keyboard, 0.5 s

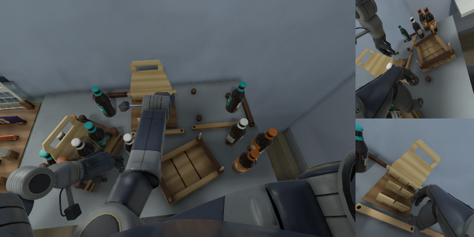R -66 589 365, 0 100 0, 2 0 100, 28, tips 15 25 124, 24 68 125, 6 68 125, -10 40 66, -21 39 59. L -222 605 131, 0 100 -1, -75 0 -66, 41, tips 15 -19 124, 24 -75 125, 6 -74 125, -10 -40 66, -21 -39 59. Base. Head -6 60. Camera 737, 0 87 50, 100 0 0

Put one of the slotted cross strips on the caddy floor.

R> a22 f42 w20 q6 x1
